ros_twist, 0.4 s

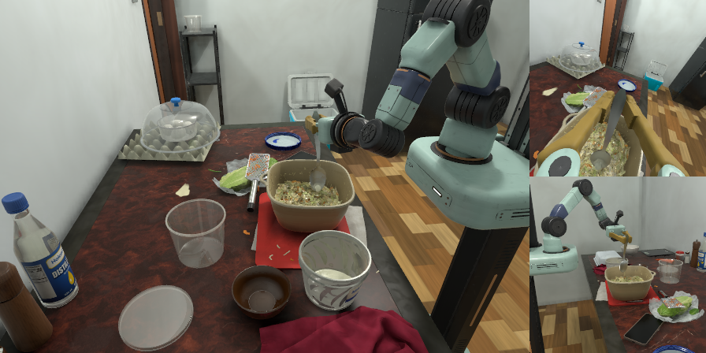R 356 -87 1009, 23 -94 -23, -97 -24 -1, 12. Camera 534 583 1281, -8 -85 -51, -100 10 -1

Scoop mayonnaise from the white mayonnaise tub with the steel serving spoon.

twist: {linear: {x: -0.004, y: 0.035, z: 0.007}, angular: {x: -0.22, y: -0.03, z: 0.01}}
gripper: {position: 0.000}
